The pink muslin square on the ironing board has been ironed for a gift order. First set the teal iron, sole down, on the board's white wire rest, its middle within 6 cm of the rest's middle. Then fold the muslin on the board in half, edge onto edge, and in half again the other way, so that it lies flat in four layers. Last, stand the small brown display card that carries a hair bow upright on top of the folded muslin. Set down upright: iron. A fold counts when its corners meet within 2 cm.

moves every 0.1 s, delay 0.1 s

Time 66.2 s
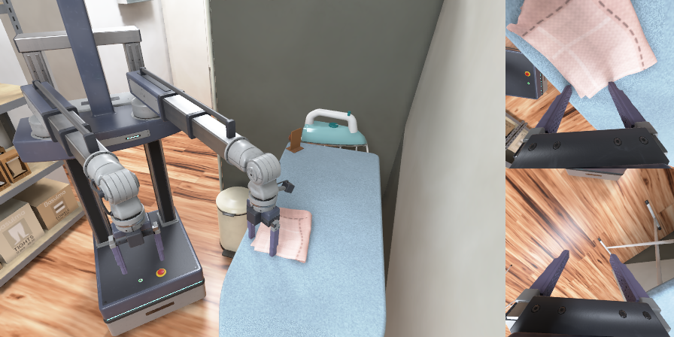C534 R431658374500600500589500545080e415595393 L507658390500600500566500425072e492595410

hold
hold
hold
L499499500501500501490
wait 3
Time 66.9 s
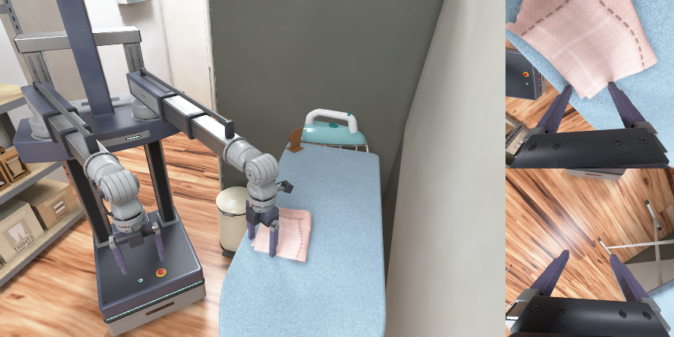C534 R431658374500600500589500545080e415595393 L507658390501600500567499425072e491595410

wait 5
L498499502501500501495
hold
hold
hold
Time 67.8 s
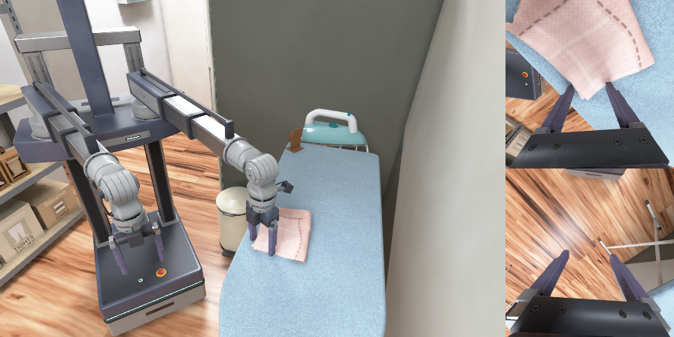C534 R431658374500600500589500545080e415595393 L507658389502600499567498425062e491595410

hold
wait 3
R500498500 L499498501
R500493500e500494500 L499493501e502494499
R500486500e500487500 L498486501e502487499
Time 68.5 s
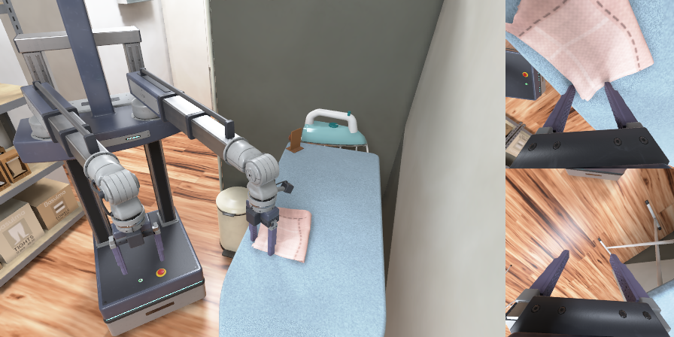C534 R431658374500600500589500545080e415595393 L507658389501600499566499425057e491595410

R499481500e500483500 L499481501e501483500
R499484500e500486500 L499484501e501486500
hold
hold
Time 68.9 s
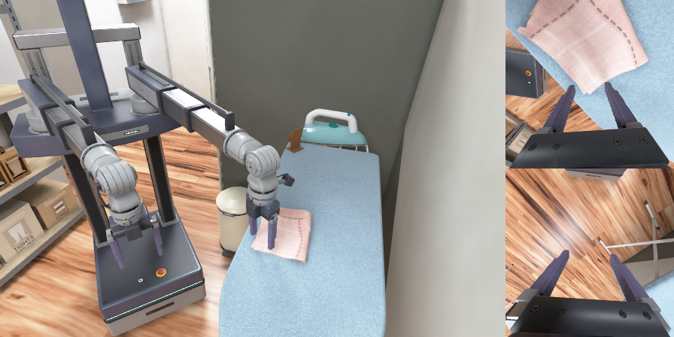C534 R431652374500600500589500545080e415590393 L507652390501600500567500425057e491590410

hold
hold
R509499506501500497500
R520498512503500494500
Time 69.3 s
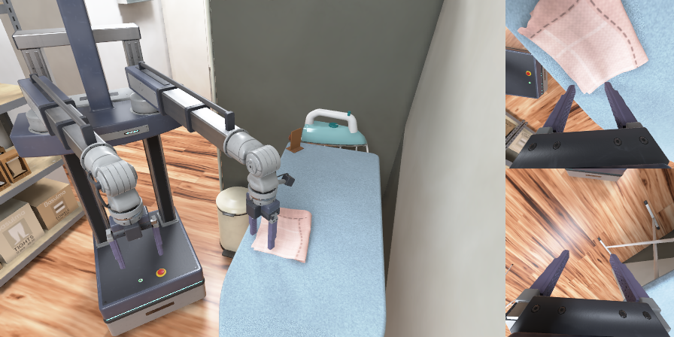C534 R432652374500600500589500545080e415589393 L507652390500600500567500425057e491589410

R533498519504500491500
R542496524506500489500
R547495527506500488500
R546493526506500488500
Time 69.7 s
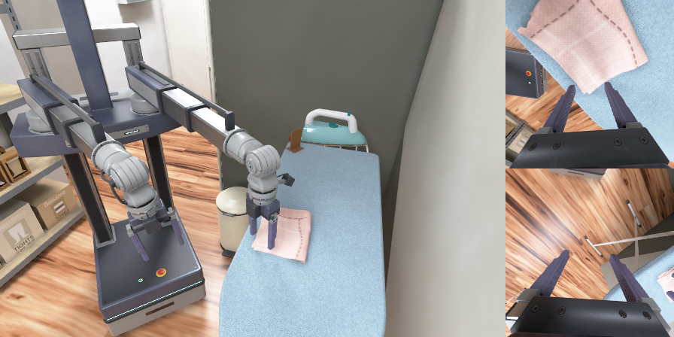C534 R446651382513599507588485544080e419589395 L507652390501600500567500425057e491589410

R540493523506500489500
R533492519505500490500
R525493514504500492500
R517495510502500495500
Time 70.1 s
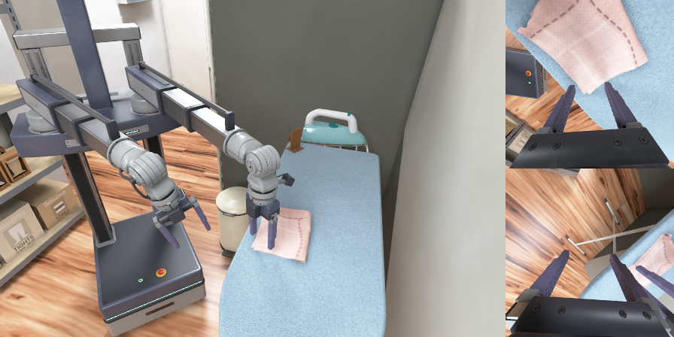C534 R462649391527595514585470543080e426589399 L507652390500600500567500425057e491589410

R509497506501500497500
hold
hold
hold
R499499500500500500484 L499499507500508500500
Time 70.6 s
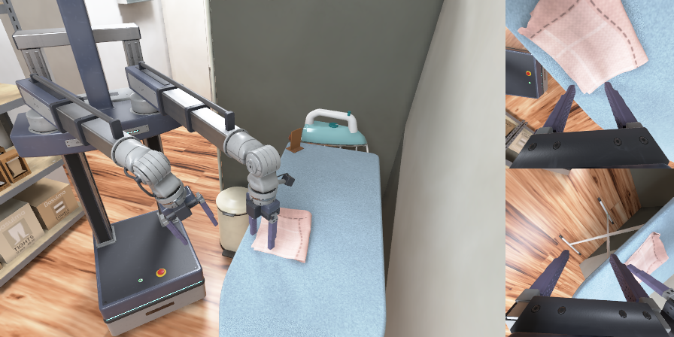C534 R466648393531594515584466542080e428589400 L507652390500600500567500425057e491589410

R499499500500500500468 L500499513500516500500
L500498517501520500500
R499498500500500500460 L500498517501520500500
R499499500500500500460 L499499517501521500500
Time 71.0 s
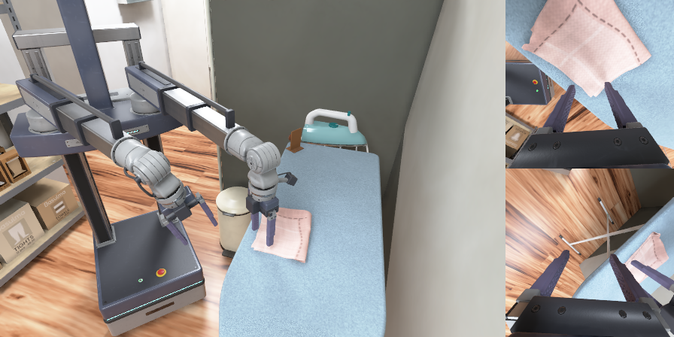C534 R466648393531594515584466542074e428589400 L507652394500600501552500415057e491589413

R499499500500500500460 L500499517501521500500
R499499501500500500460 L500499516501520500500
R500498501500500500460 L500498516500520500500
R500498500500500500461 L500498517500520500500
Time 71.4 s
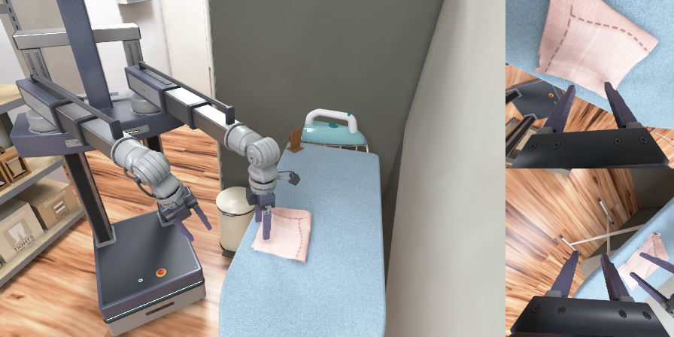C534 R466649393530594515584466542038e428589400 L507652401501600502525501403057e491589419

L500498517501520500500
R499499500 L499499517501520500500
L499499516501520500500
L500499517501520500500
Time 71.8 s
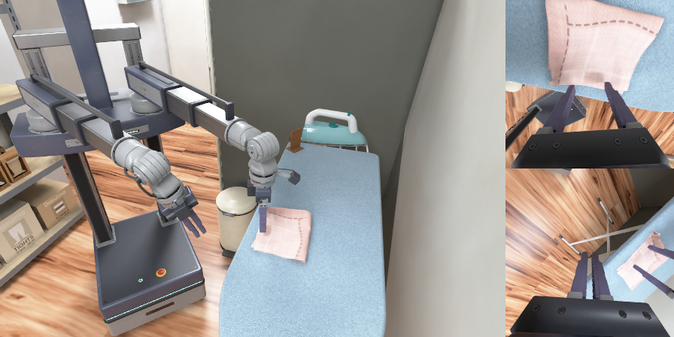C534 R466648393530594515584466542002e428589400 L507652407501600502497502400057e490589425

L500499516501519500500
L500499514501516500500
L499499510501512500500
L499499505500507500500
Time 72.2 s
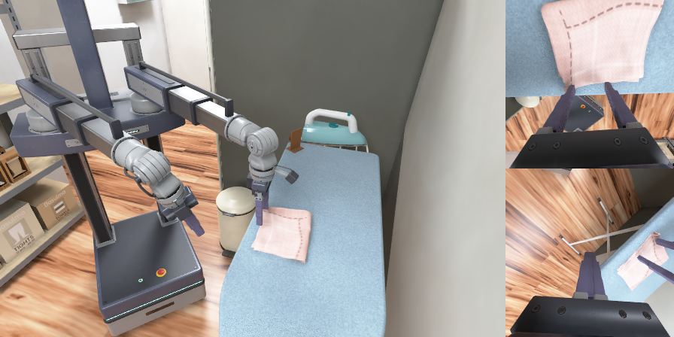C534 R466648393530594515584466542000e428589400 L508652414502600503470503405057e490589431

hold
hold
hold
hold
hold
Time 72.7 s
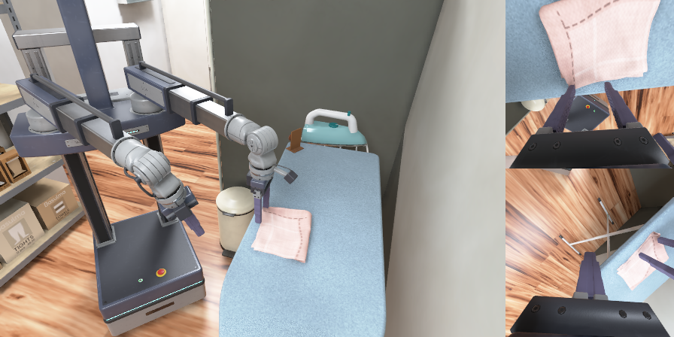C534 R466648393530594515584466542000e428589400 L508652415502600503465503407057e490589432

hold
R498499501
hold
R499499500
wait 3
L498499501
hold
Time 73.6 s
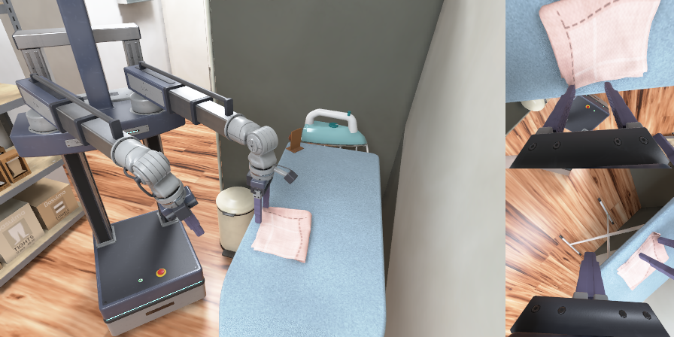C534 R466648393530594515584466542000e428589400 L508652415502600503465503407057e490589432

L498499500
hold
hold
hold
R499501501 L499501500
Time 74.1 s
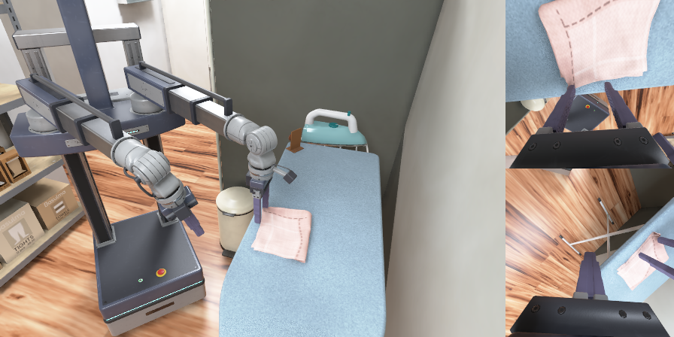C534 R466648393530594515584466542000e428589400 L507652415502600503465503407057e489589432

R499507501e499508500 L499507500e501508500
R499513500e500515500 L500513501e501515500
R500516500e500517499 L500516501e501517500
R500511500e500512499 L499511500e500512499
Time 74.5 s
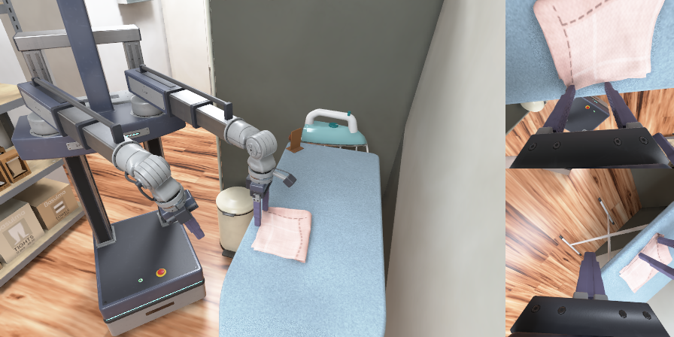C534 R466652393530594515584466542000e428592400 L507656415502600503465503407057e489592432

L499503500
L499500500501500500497
hold
hold
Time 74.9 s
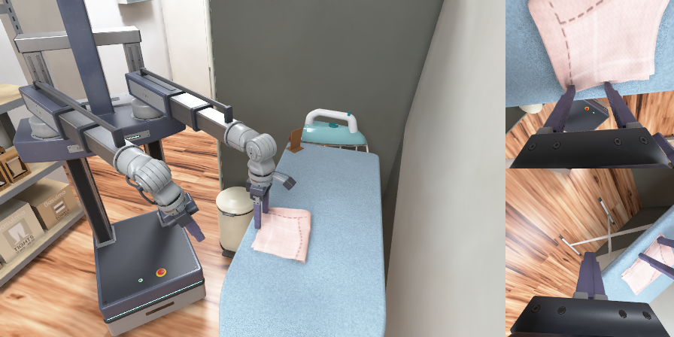C534 R466654393531594515584466542000e428595400 L507658415502600502465502406057e489595432

L499500500502500500509
L500500501502500500500
hold
hold
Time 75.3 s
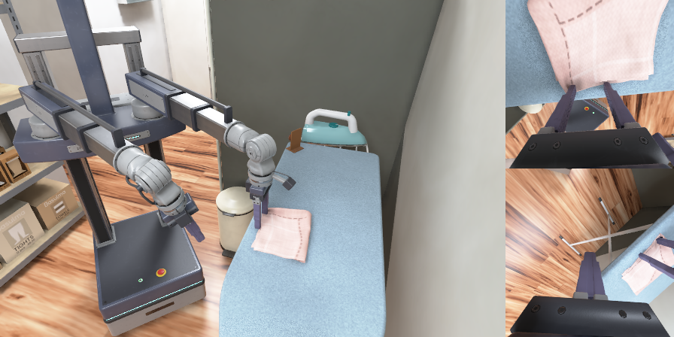C534 R466654393531594515584466542000e428595400 L507658415502600501465502406054e489595432

L500500502502500500505
L500500503502500500507
L500500502
L500500502502501500505
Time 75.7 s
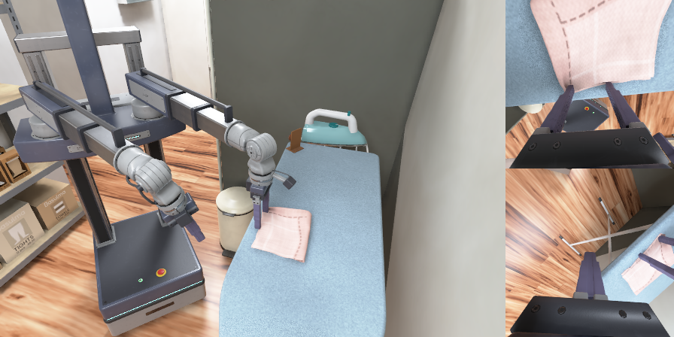C534 R466654393531594515584466542000e428595400 L507658416502600502465502406062e490595433

L501500503
L500500502502500501504
L500500502
L500500502502500500505
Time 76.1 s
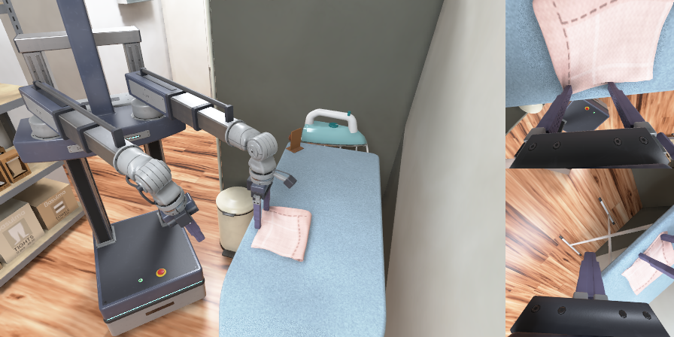C534 R466654393531594515584466542000e428595400 L508658417501600501465502406070e490595434

hold
L500500502502501500505
L501500503
hold
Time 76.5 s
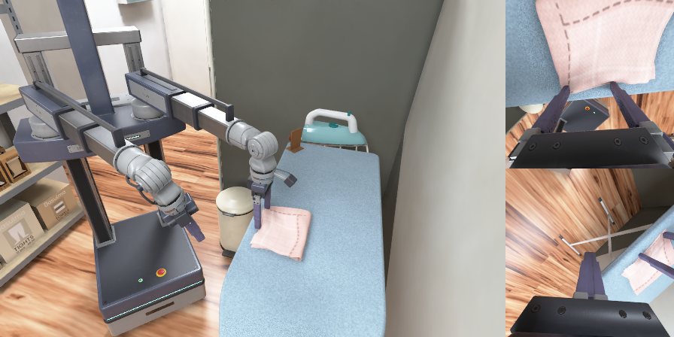C534 R466654393531594515584466542000e428595400 L508658418501600501465501406079e490595435

L500500502
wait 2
R500497500 L500497501
R500491500e499491500 L500491501e499491497
R500483500e499484499 L500483501e499484497
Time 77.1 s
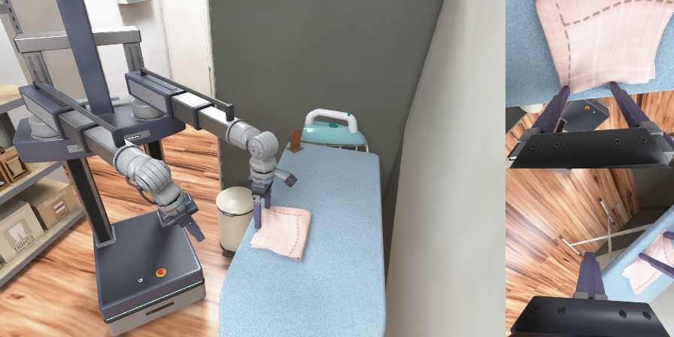C534 R466654393530594515584466542000e428595400 L508657418501600502465502406080e490595435

R499478500e500480499 L499478501e500480498
R499481500e500483499 L499481501e500483498
R499490500
hold
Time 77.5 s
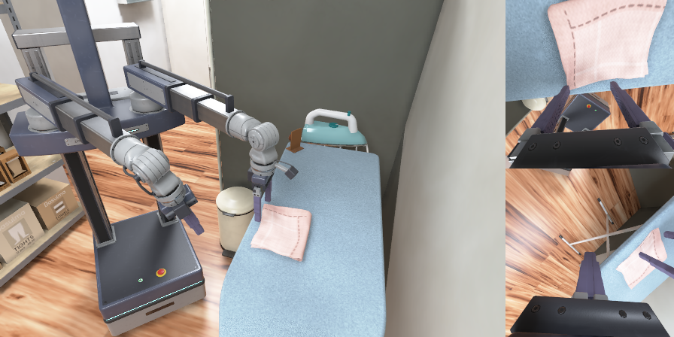C534 R466647393530594515584466542000e428588400 L508650418501600503464503407080e490588435

hold
hold
hold
R499496500 L499496500
R499490500e500491500 L499490500e500491499
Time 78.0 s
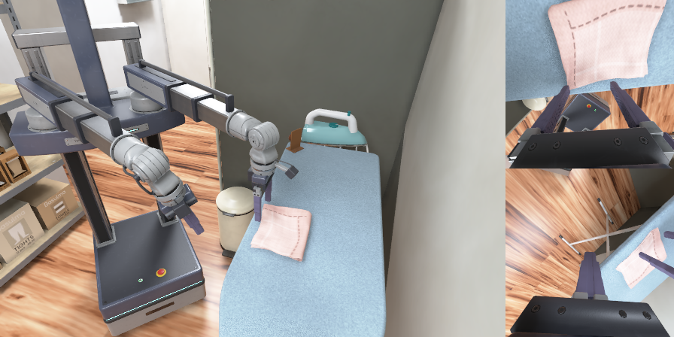C534 R466647393531594515584466542000e428588400 L508651418501600503464503407080e490588435

R499482500e500483500 L499482500e500483499
R499474500e498478499 L499474500e500478499
R499469500e497476498 L499469500e500476499
R499468500e497476499 L499468500e500476499
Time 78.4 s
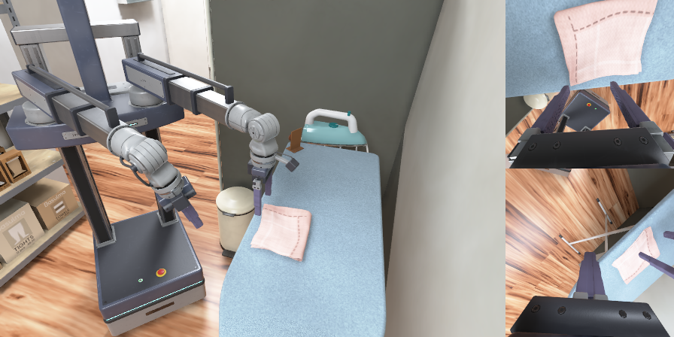C534 R466640393531594516584465542000e428582400 L508643418501600503464503407080e490582435

R500470501e498477499 L500469501e500477499
R500472501e501477500 L500471501e500477500
R500478501e503478501 L500476501e500478500
R499487500 L499486500
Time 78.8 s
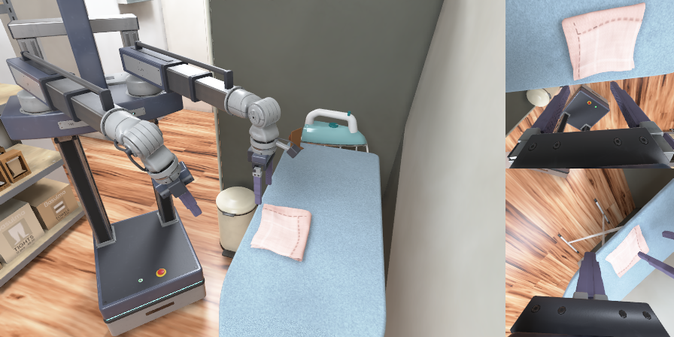C534 R466629393531594516584465542000e428570400 L509632418501600503464503407080e490570435

hold
hold
hold
hold
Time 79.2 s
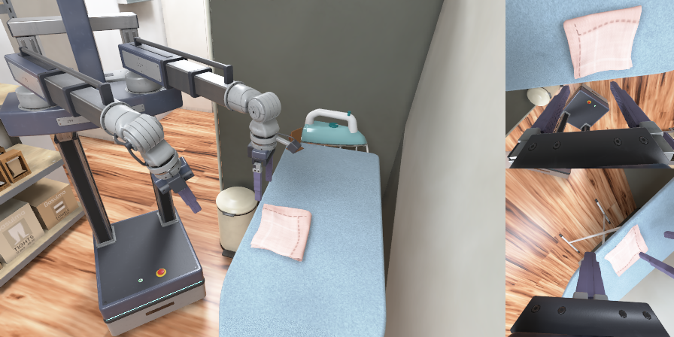C534 R466628393530594515584466542000e428569400 L509632418501600503464503407080e490569435

L503499511500496500500
L507499524500492500494
L512499539500487499500
L515499548499484499490
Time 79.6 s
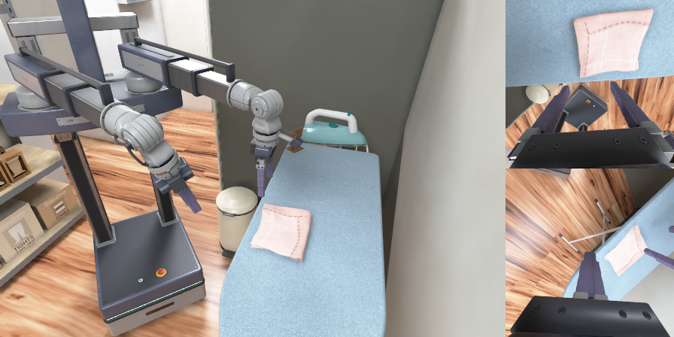C534 R466628393530594515584466542000e428569400 L511632424501600503471503404080e492569439

L517499553499483499500
L518499554499483500496
L519499555500482500500
L518499554500482500495
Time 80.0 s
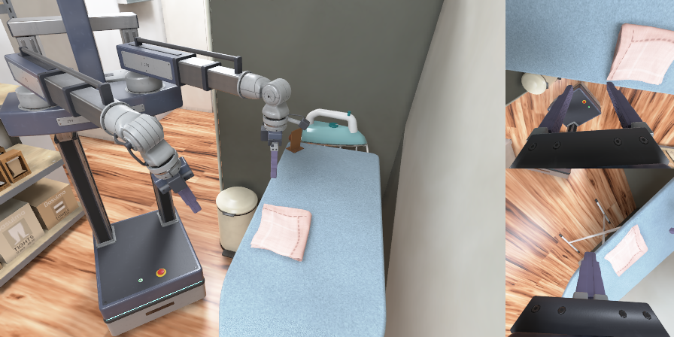C534 R466628393531594515584466542000e428569400 L518632446501600502495502400066e497569457

L518499554500482499500
L517499554500482499496
L518499555500482499500
L518499555500482500496
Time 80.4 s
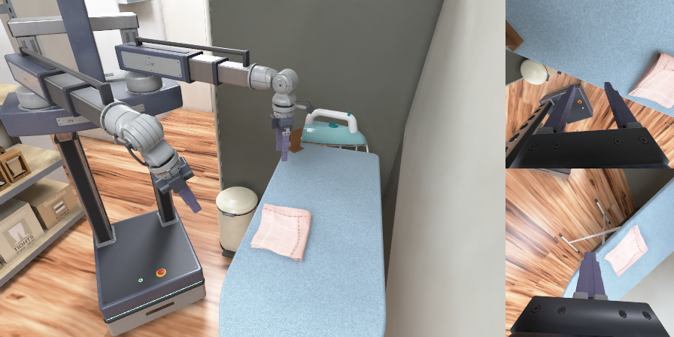C534 R466628393530594515584466542000e428569400 L526632468501600501521501402057e502569476

L518499554500483500500
L517499553500483500496
L517499554500482500500
L518499554500482500495
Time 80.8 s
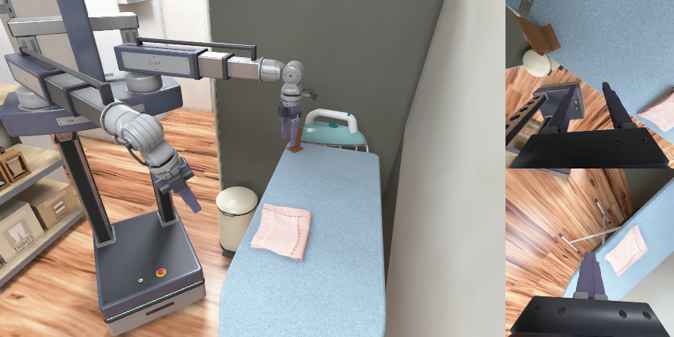C534 R466628393530594515584466542000e428569400 L534632490500600500545500411049e509569495

L518499554500483499500
R499499500 L517499552500483499500
L515499546500485500500
L512499538500487500496
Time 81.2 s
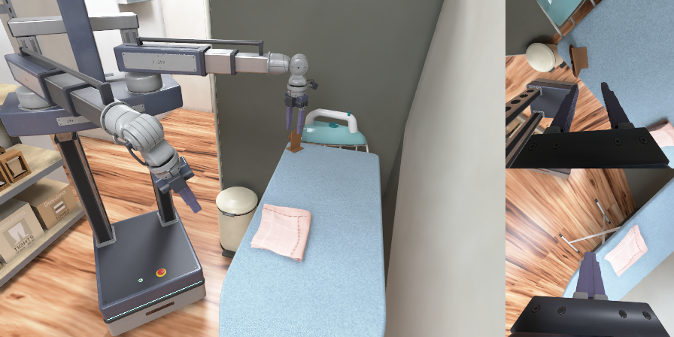C534 R466628393530594515584466542000e428569400 L542632512501600500566499425044e515569514

L509499529501490500500
L506499521501493500500
L503499511
hold
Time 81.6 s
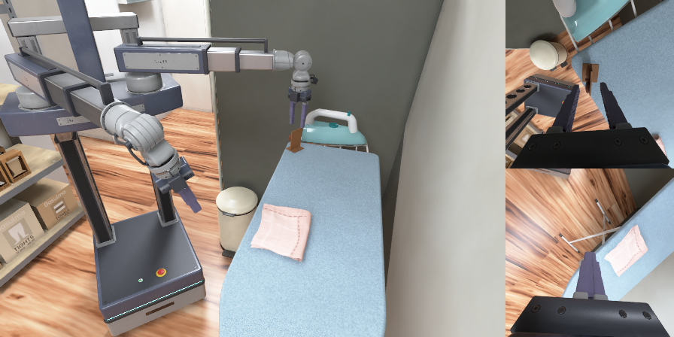C534 R466628393530594515584466542000e428569400 L546632524500600500575500434040e520569525

hold
hold
L499499499500503500500
L499499498500506500500
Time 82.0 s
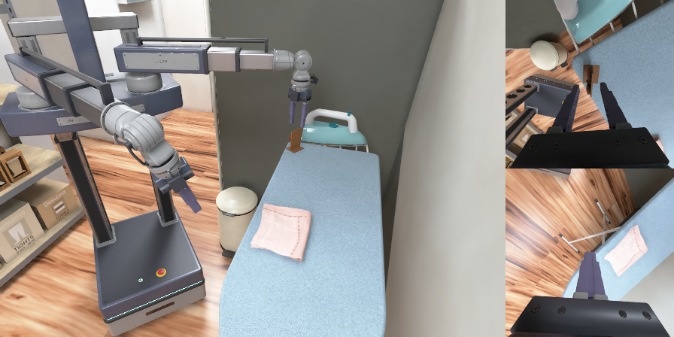C534 R466628393530594515584466542000e428569400 L546632524500600500575500434040e520569525

L499499497500508500500
L499499497500509500500
L499499498500508500500
L499499498500506499500
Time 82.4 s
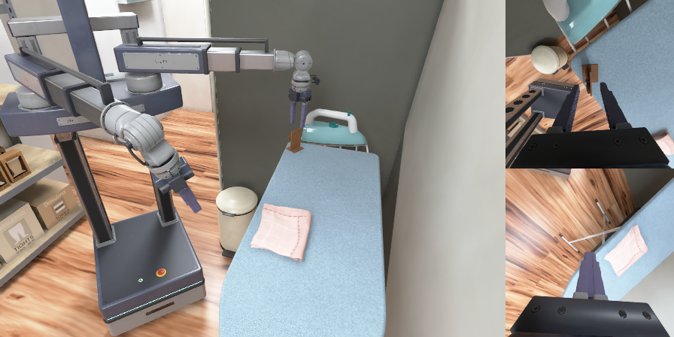C534 R466628393530594515584466542000e428569400 L546632523500600500566500425040e520569525

L499499499500504499500
hold
hold
hold
R499504500e500505500 L499504499e501505500
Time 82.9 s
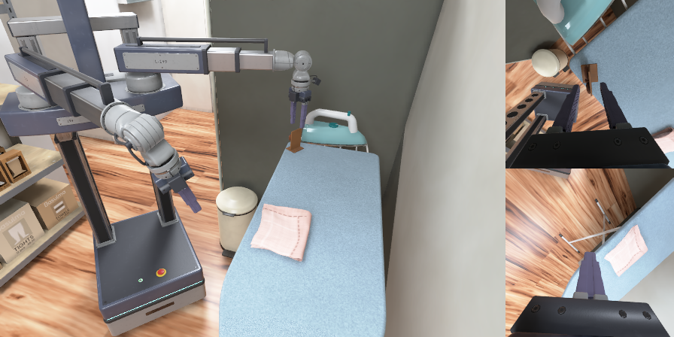C534 R466628393530594515584466542000e428569400 L546632523501600500563500422040e520569524

R499512500e500513500 L499512499e501513500
R499519500e500520500 L499518499e501520500
R499519500e500520500 L499518500e501520500
R499512500e500514499 L499512500e501514500
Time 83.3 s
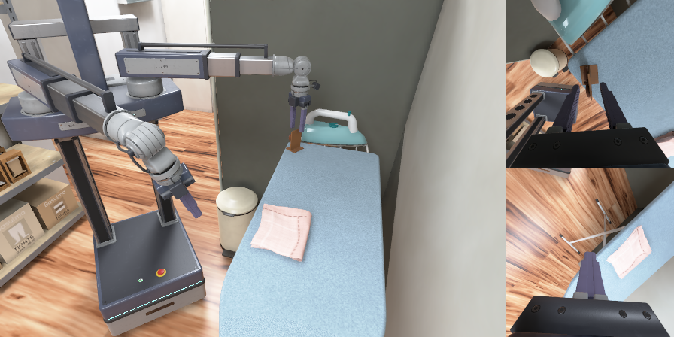C534 R466633393530594515584466542000e428573400 L546637522501600500563500422040e520573524

hold
R499499499
hold
hold
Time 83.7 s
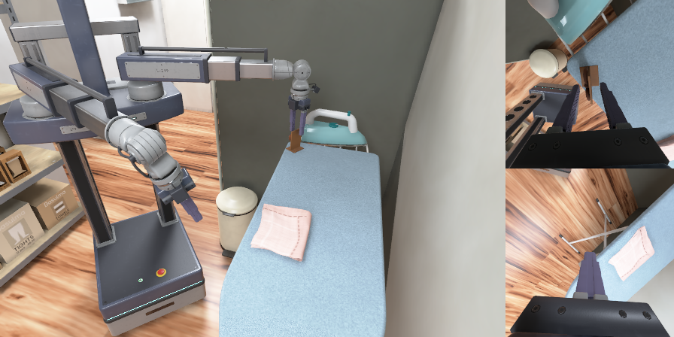C534 R466635393530594515584466542000e428577400 L546639522501600500563500422040e520577524

hold
L499499500500500500497
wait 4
L499499499500500500497
hold
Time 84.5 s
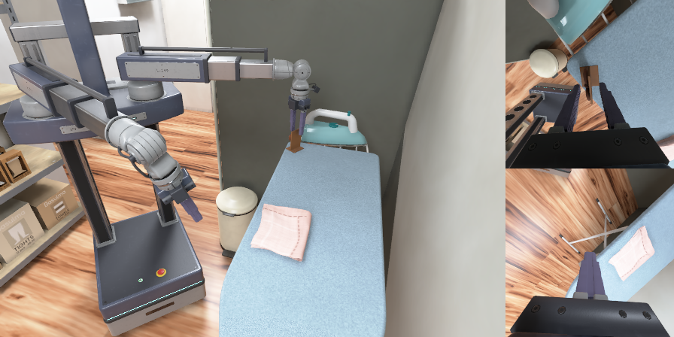C534 R466636393530594515584466542000e428577400 L546639522500600500563500422037e520577524

L499499500500500500497
hold
L499499500500500500497
hold
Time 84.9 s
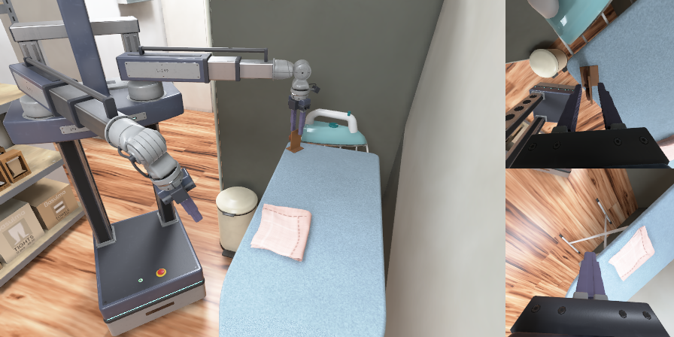C534 R466636393530594515584466542000e428577400 L546639522500600500563500422031e520577524

L499499499500500500497
hold
L499499500500500500497
hold
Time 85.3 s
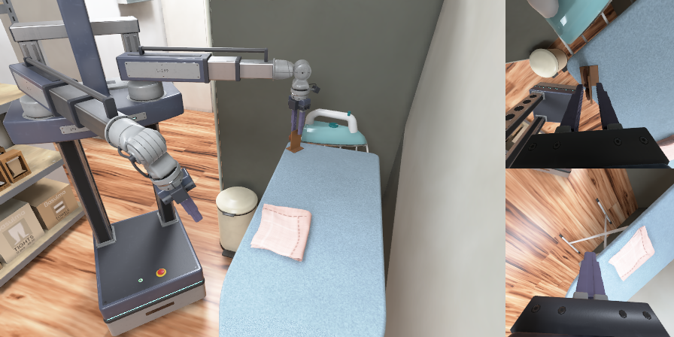C534 R466636393530594515584466542000e428577400 L546639522500600500563500422025e520577524

L499499500500500500497
hold
L499499500500500500497
hold
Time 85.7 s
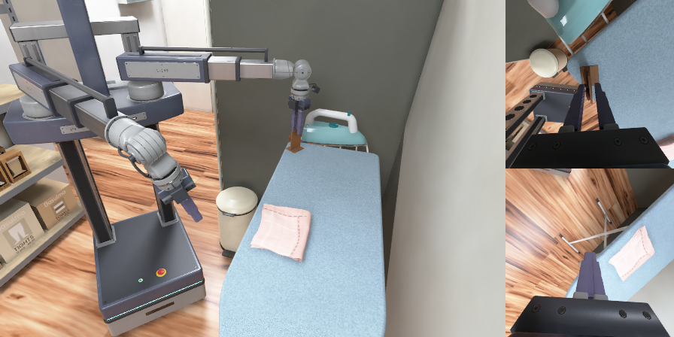C534 R466636393530594515584466542000e428577400 L546639522500600500563500422019e520577524

L499499500500500500497
hold
L499499499500500499497
hold
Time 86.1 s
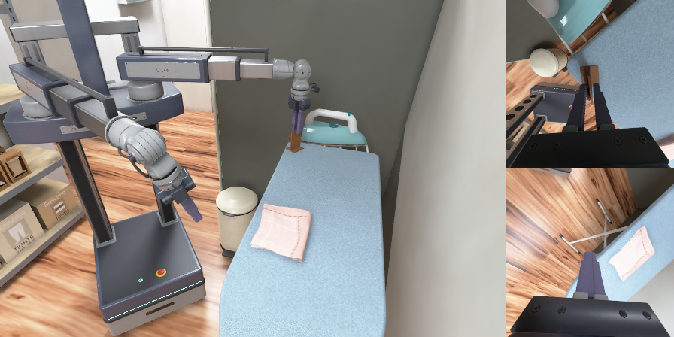C534 R466636393530594515584466542000e428577400 L546639522500600500563500422010e520577524

L499499500500500500497
hold
L499499500500500500497
hold
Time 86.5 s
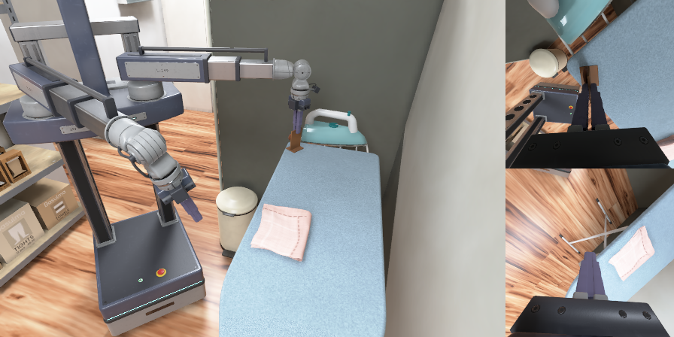C534 R466636393530594515584466542000e428577400 L546639522500600500563500422004e520577524

hold
L499499500500500500507
hold
hold
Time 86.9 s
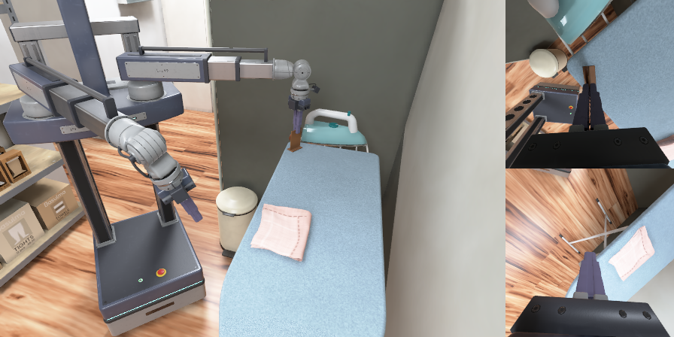C534 R466636393530594515584466542000e428577400 L545639522500600500563500422001e520577524

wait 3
R499497500 L499497499
R499491500e500492500 L499491499e500492500
R499482500e499484500 L499482500e500484500
R499476500e499478499 L499475500e500478500
